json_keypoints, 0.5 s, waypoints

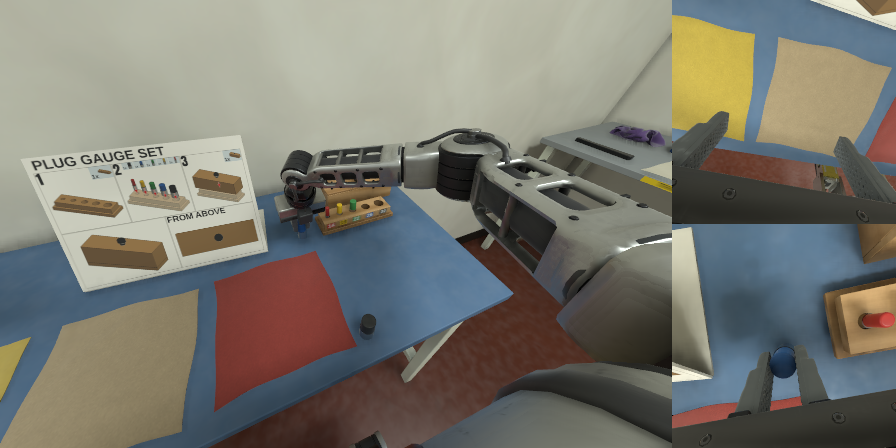R 573 -92 913, 29 2 -96, 6 -100 0, 23. L 397 404 1088, 0 0 -100, 0 -100 0, 110. Base. Head -20 43. Camera 118 -28 1335, 69 -25 -68, -34 -94 0
{"right": {"points": [538.1, -94.2, 1027.8, 572.2, -70.3, 913.2, 574.7, -113.3, 913.1]}, "left": {"points": [396.5, 404.2, 1208.2, 396.6, 339.2, 1088.2, 396.4, 469.2, 1088.2]}, "base": [0.0, 0.0, 0.000], "head": [-0.349, 0.749]}

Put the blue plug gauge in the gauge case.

{"right": {"points": [539.2, -101.5, 1103.1, 574.0, -89.1, 988.5, 575.2, -109.3, 988.4]}, "left": {"points": [396.1, 404.2, 1208.4, 396.3, 339.2, 1088.4, 396.1, 469.2, 1088.4]}, "head": [-0.346, 0.747]}
